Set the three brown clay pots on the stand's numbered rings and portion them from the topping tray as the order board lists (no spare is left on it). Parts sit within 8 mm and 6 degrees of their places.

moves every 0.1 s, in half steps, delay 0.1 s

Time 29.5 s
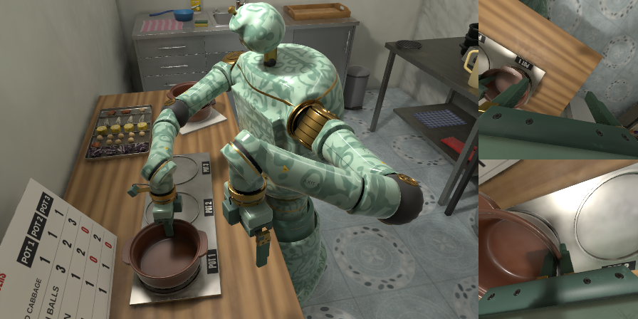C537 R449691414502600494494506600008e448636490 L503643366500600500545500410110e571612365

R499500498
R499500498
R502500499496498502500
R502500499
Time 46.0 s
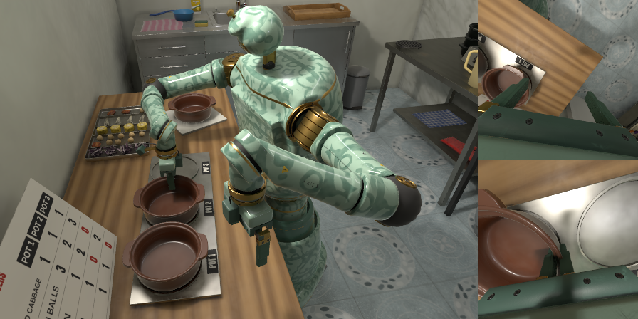C537 R442693467502600492488508599008e421639540 L503643366500600500544499410110e571613365

R503492501498500501500
R502492499
hold
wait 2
R502500499502500499530
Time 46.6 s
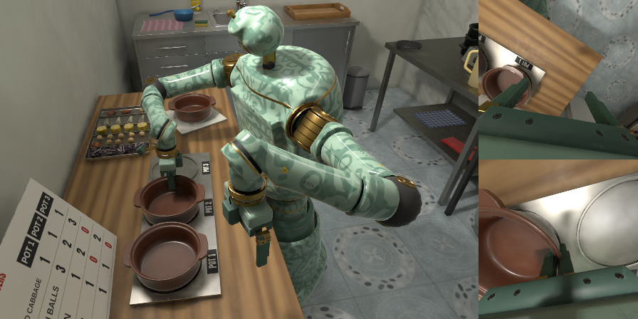C537 R442693467501600493488507599008e421639540 L503643366500600500545500410110e571613365

hold
hold
hold
hold
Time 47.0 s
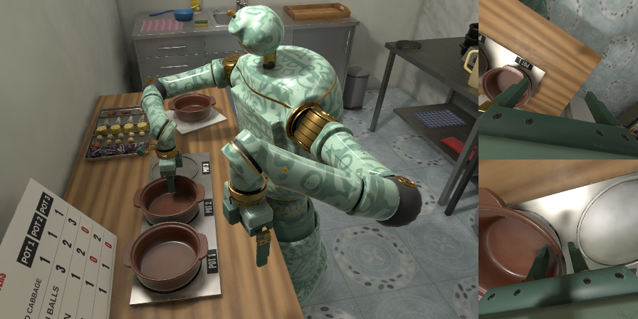C537 R442693466502600494488506599038e421638539 L503643366500600500544500410110e571613365

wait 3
R501498502
hold
hold
R501490502
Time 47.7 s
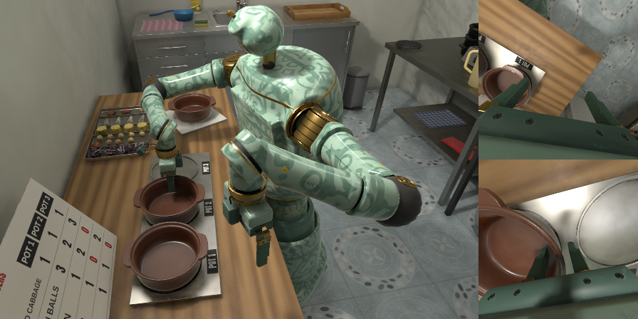C537 R442693467502600494488507599038e421638539 L503643366500600500545500410110e571613365

R500476504
R500454504
R501434506
R496426522501498502500
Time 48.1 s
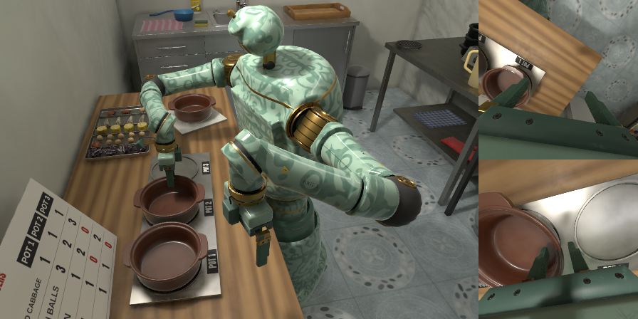C537 R442684468502600493488507599038e420633540 L503643366500600500545500410110e571613365

R489428544
R483450570502498499500
R476474592
R472488601500498500500
